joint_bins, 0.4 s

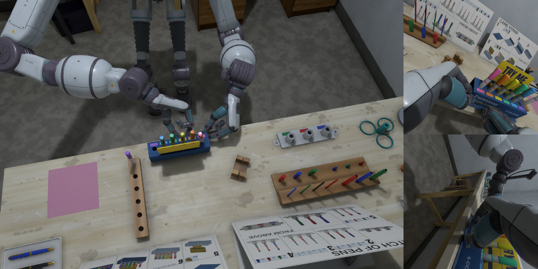R joints 90 33 -84 115 36 -37 -27, 664 144 25, 70 21 -68, -25 97 4, 7, tips 22 39 153, 23 78 155, 9 55 93. L joints 28 18 10 124 40 -68 60, 670 235 35, 33 -78 -54, -85 -49 17, 0, tips 21 -51 152, 26 -67 155, 9 -56 79. Torso joints 398. Base. Camera 1138 203 987, -44 1 -90, 1 100 1

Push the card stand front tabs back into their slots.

114 121 139 129 102 108 148 17 128 128 128 128 128 128 128 128 128 128 128 128 128 128 128 128 0 129 128 128 128 128 128 128 128 128 128 128 128 128
